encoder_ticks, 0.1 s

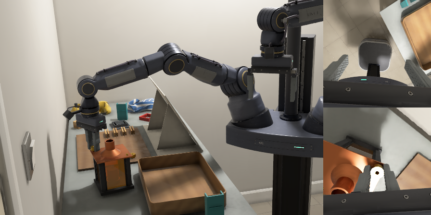R joints 23 56 -47 39 25 78 146, 521 -604 145, 0 0 -100, -28 -96 0, 24. L joints -37 32 0 75 -16 86 39, 446 2 354, 0 0 -100, 0 -100 0, 110. Torso joints 593. Base. Camera 1642 215 700, -86 -41 -30, -42 91 -6
2306,2690,1511,2495,2330,2939,3714,24,1631,2407,2044,2900,1867,3025,2495,110,593,0,0,2048

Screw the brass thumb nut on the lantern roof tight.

2304,2689,1510,2497,2329,2939,3715,39,1631,2407,2044,2900,1867,3025,2495,110,593,0,0,2048
